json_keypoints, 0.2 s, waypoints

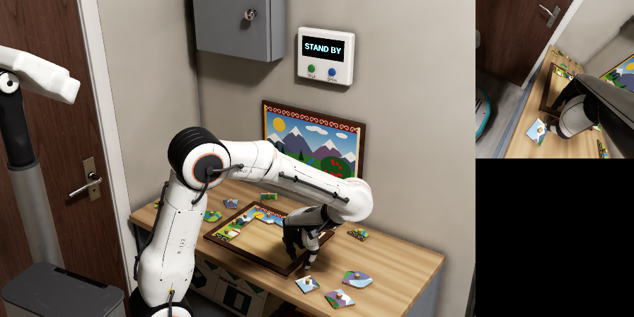R 479 -148 75, 4 6 -100, 39 92 7, 10, tips 22 44 177, 22 89 179, 9 62 105, -14 57 93, -30 55 84. Base. Camera -583 -567 952, 78 44 -45, 47 -88 -5
{"arm": {"points": [474.3, -155.3, 195.1, 473.0, -162.1, 74.3, 484.9, -134.1, 76.5], "thumb": [21.6, 43.9, 177.1], "index": [21.8, 89.2, 178.5], "middle": [9.1, 62.1, 105.0], "ring": [-14.2, 56.6, 93.3], "little": [-30.5, 55.0, 84.4]}, "base": [0.0, 0.0, 0.000]}

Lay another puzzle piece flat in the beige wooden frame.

{"arm": {"points": [467.6, -182.7, 185.5, 464.1, -191.8, 64.9, 474.6, -162.9, 66.3], "thumb": [20.9, 43.4, 177.1], "index": [21.7, 89.4, 178.4], "middle": [9.1, 62.2, 105.2], "little": [-30.2, 54.8, 84.2]}}
